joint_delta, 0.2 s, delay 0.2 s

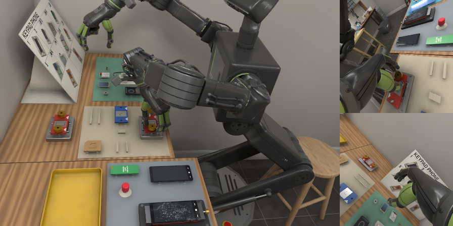R joints 115 19 -83 82 -95 82 -134, 531 -1 221, 0 0 -100, 94 35 0, 62, tips 15 8 124, 24 85 125, 7 85 125, -10 41 66, -21 39 60. L joints 119 34 -116 113 128 -106 -149, 326 200 46, 0 1 -100, 77 -64 0, 38, tips 15 -20 125, 23 -73 126, 6 -73 125, -10 -40 65, -21 -39 60. Torso joints 235. Camera 374 932 656, -11 -79 -60, -99 4 12

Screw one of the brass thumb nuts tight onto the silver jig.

R501500500500500500500501t500500500i500500500m500500500r500500500l500500499 L513566456446616588732501t500500500i500500500m500500500r500500501l501499499
